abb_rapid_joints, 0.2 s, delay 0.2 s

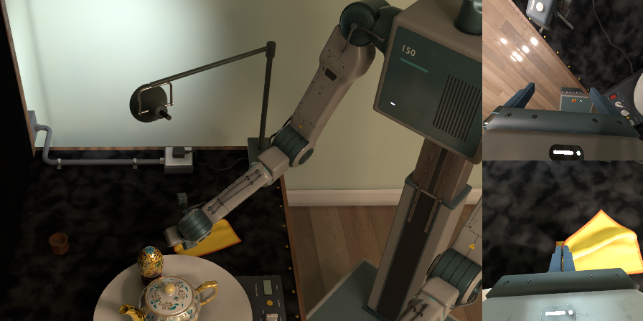R joints 13 12 68 -20 -92 -70, 496 -469 46, -20 -52 -83, -93 37 -1, 2. L joints 43 0 59 0 -102 0, 724 239 236, 0 0 -100, 0 -100 0, 110. Torso joints 937. Camera 1374 432 1543, -57 -45 -69, -66 75 6
T_ROB_R: MoveAbsJ [13.4,12.2,67.9,-20.3,-91.9,-70.5], vmax, fine, tool0;
T_ROB_R: g_MoveTo 2.1;
T_ROB_L: MoveAbsJ [43.1,0.0,59.1,-0.1,-102.1,0.1], vmax, fine, tool0;
T_ROB_L: g_MoveTo 110.0;
Set_torso [937.0];

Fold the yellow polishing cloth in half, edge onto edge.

T_ROB_R: MoveAbsJ [14.5,10.2,65.2,-28.0,-92.4,-69.4], vmax, fine, tool0;
T_ROB_R: g_MoveTo 3.4;
T_ROB_L: MoveAbsJ [43.0,0.0,59.2,-0.1,-102.1,0.1], vmax, fine, tool0;
